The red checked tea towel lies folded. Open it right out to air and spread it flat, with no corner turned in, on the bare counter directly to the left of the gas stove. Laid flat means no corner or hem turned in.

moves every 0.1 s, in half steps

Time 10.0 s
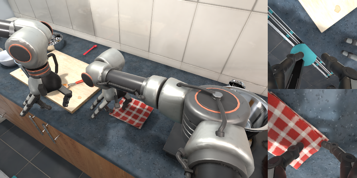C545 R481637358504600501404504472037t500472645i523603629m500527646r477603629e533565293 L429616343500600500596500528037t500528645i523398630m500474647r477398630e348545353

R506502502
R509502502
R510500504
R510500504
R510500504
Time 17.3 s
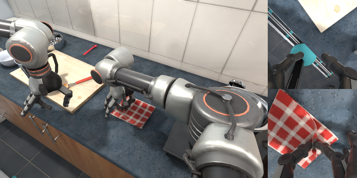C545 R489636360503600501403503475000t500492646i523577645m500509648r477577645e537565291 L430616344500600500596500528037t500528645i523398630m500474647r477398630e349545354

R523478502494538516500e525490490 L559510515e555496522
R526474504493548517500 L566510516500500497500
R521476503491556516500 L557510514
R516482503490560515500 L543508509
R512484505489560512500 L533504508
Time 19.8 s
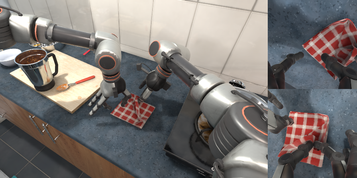C545 R506630366453588495527520594000t500493646i523577645m500509648r477577645e548568285 L481630356504600501596496528037t500528645i523398630m500474647r477398630e398553362

hold
hold
R503510497513500498500 L493510499501500499500t500497500m500503500
R505518491525498496500e557506460 L486518495501500496500m500505499
R506520487531498495500e563508454 L484522494501500496500t500491498i500502501m500513496r500502501
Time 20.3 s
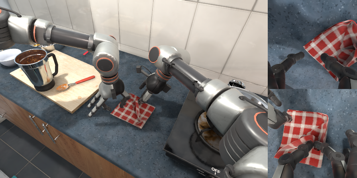C545 R507632366455589503527511596000t500493646i523577645m500509648r477577645e554569281 L479632356506600501596494528033t500527645i523398630m500476646r477398630e396554362

R506520487531498495500e554512457 L484524497501500496500t500498500i500499499m500503500r500499499
R504522490524498497500 L487526496501500496500t500501500i500497497m500497501r500497497
R501522496514500499500 L491526498i500496496m500494502r500496496
R500516497506500500500 L496520502
R501510499 L499514501i500496497r500496497
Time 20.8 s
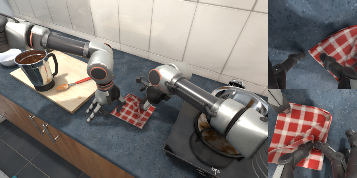C545 R508638364457588519526492596000t500493646i523577645m500509648r477577645e563572274 L476638355508600502596491527031t500525644i523400632m500477646r477400632e392557362

R500506500 L500508500
Li500497497r500497497
R500504500500500500500t500511495 L503506500i500499499r500499499
Lm500498501
Lm500498502
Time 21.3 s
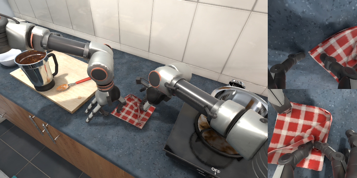C545 R508638364457588519526492596000t500493646i523577645m500509648r477577645e563572273 L476639355508600502596492527031t500525644i523397629m500477646r477397629e393557362

L500506500
Lm500498502
L507496501
L511488502m500497502
L509490502
L506496502m500501499e508490500
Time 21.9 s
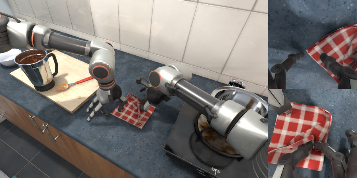C545 R508638364457588519526492596000t500493646i523577645m500509648r477577645e563572273 L478637355508600502596492527033t500526644i523397629m500475648r477397629e393557362

L510500504
L514500505
L516502503
L514500505
hold
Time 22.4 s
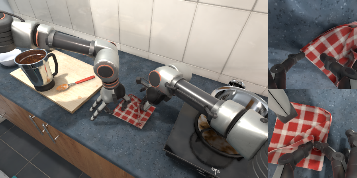C545 R508638364457588519526492596000t500493646i523577645m500509648r477577645e563572273 L481637356508600502596492527031t500526644i523397629m500476647r477397629e397556362

hold
hold
L494502498
L487502496
L489500498
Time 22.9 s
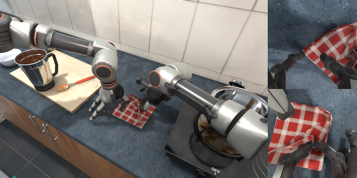C545 R508638364457588519526492596000t500493646i523577645m500509648r477577645e563572273 L479637356508600502596491527031t500526644i523397629m500476646r477397629e396556362

L494500500
L501502501
L509502502
L511500502
L511500502
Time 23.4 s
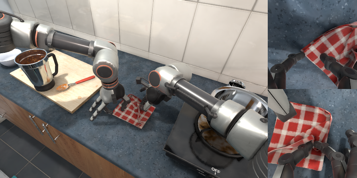C545 R508638364457588519526492596000t500493646i523577645m500509648r477577645e563572273 L481637356508600502596491527031t500526644i523397629m500476646r477397629e396556362

L512500505
L512500505
hold
hold
hold
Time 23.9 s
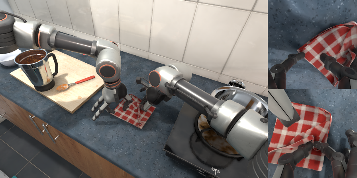C545 R508638364457588519526492596000t500493646i523577645m500509648r477577645e563572273 L482637357508600502596492527031t500526644i523397629m500476646r477397629e398556361

L490502499
L481502494
L481500494
L489500498
L500502500
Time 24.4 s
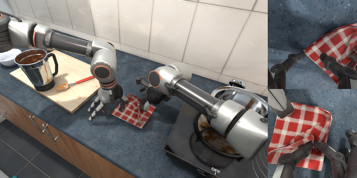C545 R508638364457588519526492596000t500493646i523577645m500509648r477577645e563572273 L479637356508600503596491527031t500526644i523397629m500476646r477397629e395556362

L509502502
L513502504
L512500505
L512500505
L510500504
